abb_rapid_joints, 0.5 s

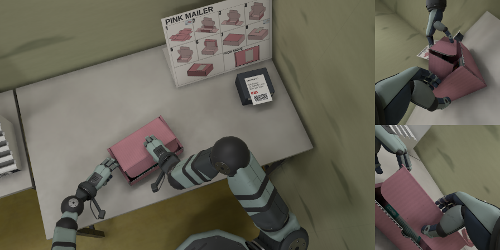R joints 132 3 27 118 37 34 17, 537 -128 919, 26 -2 -97, 96 -8 26, 58, tips 13 7 105, 17 78 107, 3 76 105, -10 74 102. L joints 94 24 43 70 -23 -26 -82, 590 18 869, 14 -45 -88, -25 84 -47, 36, tips 13 -15 104, 17 -64 105, 3 -64 105, -11 -64 102. Torso joints 709. Base. Camera 218 -1 2143, 24 -22 -95, -66 -75 0
T_ROB_R: MoveAbsJ [131.7,3.3,27.4,118.2,37.2,34.0,17.3], vmax, fine, tool0;
T_ROB_R: g_MoveTo 57.7;
T_ROB_R: Set_thumb [13.2,6.6,104.7];
T_ROB_R: Set_index [17.4,78.4,106.5];
T_ROB_R: Set_middle [3.3,75.6,105.1];
T_ROB_R: Set_ring [-10.2,73.9,102.3];
T_ROB_L: MoveAbsJ [93.6,23.7,42.9,70.3,-23.2,-25.7,-82.4], vmax, fine, tool0;
T_ROB_L: g_MoveTo 36.3;
T_ROB_L: Set_thumb [12.5,-15.1,104.2];
T_ROB_L: Set_index [17.3,-64.0,105.0];
T_ROB_L: Set_middle [3.0,-64.0,104.9];
T_ROB_L: Set_ring [-10.5,-64.3,102.0];
Set_torso [708.7];
Set_base [0.0,0.0,0.0];

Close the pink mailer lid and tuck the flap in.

T_ROB_R: MoveAbsJ [130.3,2.7,27.0,117.6,37.4,35.4,18.1], vmax, fine, tool0;
T_ROB_R: g_MoveTo 42.3;
T_ROB_R: Set_thumb [12.8,13.7,104.6];
T_ROB_R: Set_index [17.4,78.2,106.5];
T_ROB_R: Set_middle [3.3,74.3,105.5];
T_ROB_R: Set_ring [-10.3,74.3,102.3];
T_ROB_L: MoveAbsJ [92.8,22.6,42.3,69.0,-22.0,-25.8,-82.4], vmax, fine, tool0;
T_ROB_L: g_MoveTo 20.9;
T_ROB_L: Set_thumb [12.7,-15.7,104.2];
T_ROB_L: Set_index [17.3,-50.0,103.1];
T_ROB_L: Set_middle [3.0,-63.5,104.9];
T_ROB_L: Set_ring [-10.6,-64.1,102.0];
Set_torso [707.8];
